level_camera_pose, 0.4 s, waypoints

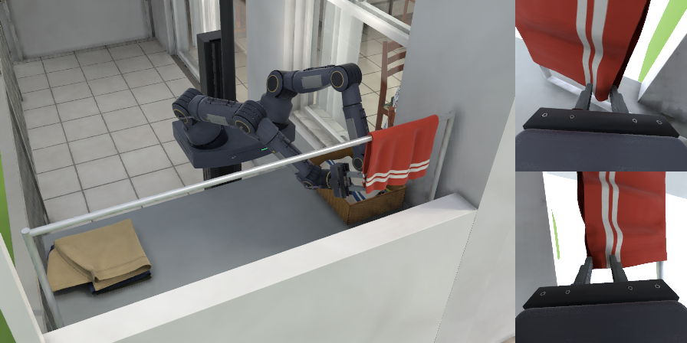R 342 1061 1340, 68 -39 -62, -18 -91 38, 32. L 538 1057 1435, 68 -39 -62, 18 91 -38, 32. Base. Camera 2143, 0 60 80, 100 0 0
R586765585568461438482409538032 L635764609568461438518591462032 B500500500

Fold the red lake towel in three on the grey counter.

R586765585568461438482409538017 L634764609568460438518591462020
